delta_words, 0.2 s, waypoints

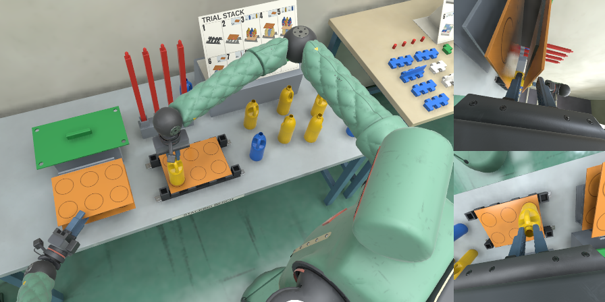R -140 1061 630, 0 100 0, -94 0 -35, 17. L -434 1136 436, 41 0 91, 0 -100 0, 30. Base. Camera 1997, 4 85 53, 100 -4 0

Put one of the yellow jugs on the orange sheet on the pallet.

R down 3 tipaway 0 close 17 L right 0 B500500500
